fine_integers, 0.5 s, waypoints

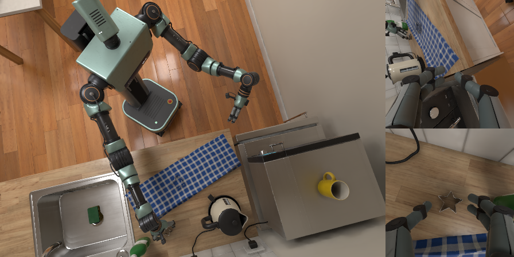R 694 -640 40, 42 -25 -87, -44 -90 4, 68, tips 0 -43 145, 12 42 147, -12 42 147. L 683 54 116, 12 -73 -68, -10 67 -74, 18, tips 0 18 146, 12 -17 147, -12 -17 147. Camera 627 -266 1225, -9 14 -99, 85 52 0
69383,-63955,4047,28279,-6437,7127,6831,0,-4333,14512,1152,4227,14653,-1151,4189,14674,68285,5450,11574,-2151,28090,-12301,1767,0,1801,14597,1152,-1677,14666,-1151,-1676,14665

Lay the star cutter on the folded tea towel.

69549,-64172,1931,28259,-6423,7138,6861,0,-4272,14504,1152,4262,14655,-1152,4224,14675,68213,5406,11606,-2145,28091,-12300,1728,0,1828,14615,1151,-1747,14622,-1151,-1732,14664
